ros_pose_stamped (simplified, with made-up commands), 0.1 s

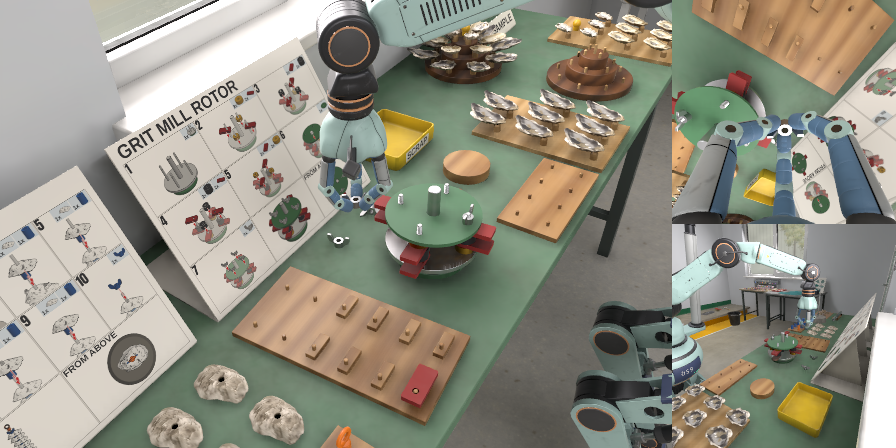R 531 312 894, -1 0 -100, 100 -7 -1, 13, tips 0 -13 145, 13 7 145, -13 8 146. Base. Camera 200 930 1441, 39 -66 -65, -88 -47 -6
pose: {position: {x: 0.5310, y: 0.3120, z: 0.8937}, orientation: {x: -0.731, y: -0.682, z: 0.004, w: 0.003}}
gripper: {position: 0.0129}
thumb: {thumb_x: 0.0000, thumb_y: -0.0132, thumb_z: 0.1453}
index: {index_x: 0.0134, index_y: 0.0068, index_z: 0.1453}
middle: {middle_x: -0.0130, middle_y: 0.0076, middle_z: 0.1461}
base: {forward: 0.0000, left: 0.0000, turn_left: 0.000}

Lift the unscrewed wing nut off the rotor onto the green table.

pose: {position: {x: 0.5393, y: 0.3158, z: 0.8717}, orientation: {x: -0.757, y: -0.653, z: 0.000, w: 0.001}}
gripper: {position: 0.0000}
thumb: {thumb_x: 0.0000, thumb_y: -0.0090, thumb_z: 0.1435}
index: {index_x: 0.0074, index_y: 0.0058, index_z: 0.1433}
middle: {middle_x: -0.0061, middle_y: 0.0027, middle_z: 0.1427}
base: {forward: -0.0001, left: 0.0002, turn_left: 0.000}
